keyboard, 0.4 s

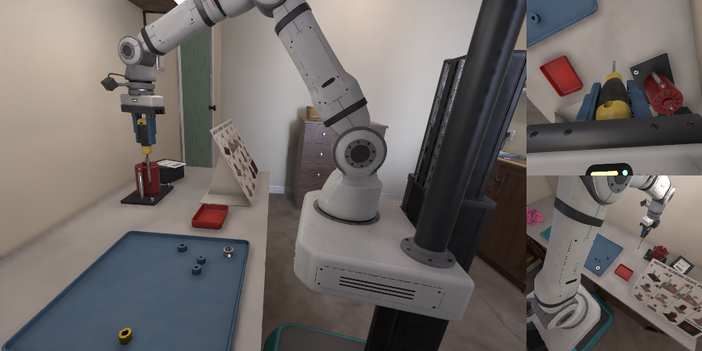R -329 141 698, 0 100 -1, -93 1 37, 33. Base. Camera 1164, 2 31 95, 100 -6 0

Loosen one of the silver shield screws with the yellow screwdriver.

> a40 r26 w47 e7 x9
